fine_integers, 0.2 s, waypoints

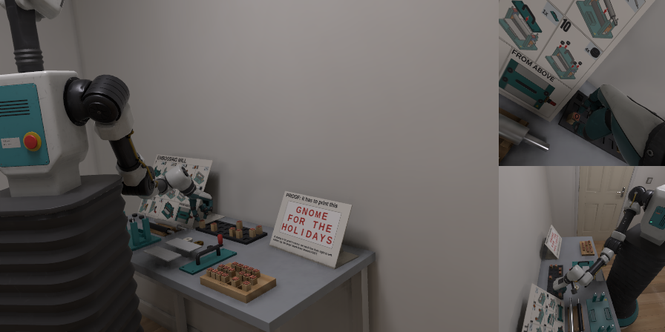R 606 -218 56, 0 0 -100, 82 -58 -1, 10, tips 15 29 124, 15 64 125, 6 43 74, -10 40 66, -21 39 59. Base. Camera -1044 -725 595, 97 17 -20, 16 -98 -8
60633,-21799,5579,-27858,-14409,16,960,1517,2933,12421,1511,6448,12532,582,4338,7388,-983,4007,6593,-2123,3898,5926,0,0,0

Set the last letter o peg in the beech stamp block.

60799,-21875,4457,-27863,-14424,8,961,1530,2923,12422,1501,6515,12553,569,4345,7423,-990,4060,6546,-2097,3901,5937,5,0,3
